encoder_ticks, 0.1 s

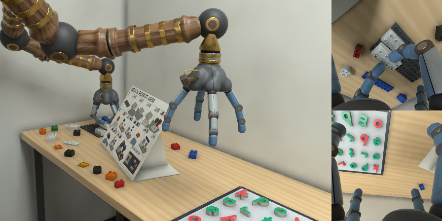R joints -73 50 77 95 -50 -103 -103, 631 26 268, 0 0 -100, 0 100 0, 195, tips 0 -110 179, 109 0 179, 0 109 179, -109 0 179. L joints -59 -50 74 88 50 -76 13, 294 731 55, 0 0 -100, -82 -58 0, 18, tips 0 19 163, 133 0 168, 0 -19 163, -132 0 168. Torso joints 584. Base. Camera 429 -851 540, 10 96 -25, 99 -9 5
1219,2621,2925,3132,1478,876,876,195,0,-110,179,109,0,179,0,109,179,-109,0,179,1382,1477,2887,3047,2612,1185,2192,18,0,19,163,133,0,168,0,-19,163,-132,0,168,584,0,0,2048

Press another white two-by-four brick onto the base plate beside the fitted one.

1220,2621,2925,3132,1477,876,876,195,0,-110,179,109,0,179,0,109,179,-109,0,179,1377,1479,2888,3040,2612,1188,2192,3,0,17,162,133,0,167,0,-16,161,-132,0,168,584,0,0,2048
